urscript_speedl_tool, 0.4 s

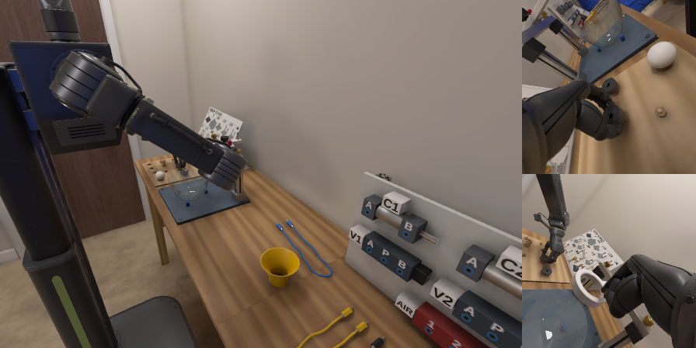R -279 345 937, 10 88 46, 19 -47 86, 0, tips 18 37 68, 14 40 105, 5 37 62, -9 34 56, -19 32 50. L -418 560 1244, 0 100 0, -74 0 68, 31, tips 13 -17 104, 20 -61 105, 5 -61 106, -8 -33 50, -17 -33 45. Base. Camera 590, 1 44 90, 100 -2 0

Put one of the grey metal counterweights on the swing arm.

speedl(in_tool([0.000, 0.000, 0.000, 0.00, 0.00, 0.00]), a=5) # right
rq_move(255) # right
set_thumb([0.000, 0.000, 0.000]) # right
set_index([0.000, 0.000, 0.000]) # right
set_middle([0.000, 0.000, 0.000]) # right
set_ring([0.000, 0.000, 0.000]) # right
set_little([0.000, 0.000, 0.000]) # right
speedl(in_tool([0.001, -0.002, -0.013, 0.00, 0.00, 0.00]), a=5) # left
rq_move(204) # left
set_thumb([0.000, -0.009, -0.005]) # left
set_index([0.000, 0.006, -0.002]) # left
set_middle([-0.002, 0.005, -0.004]) # left
set_ring([-0.002, -0.002, -0.003]) # left
set_little([0.000, -0.003, -0.002]) # left
set_base([0.000, 0.000, 0.000])
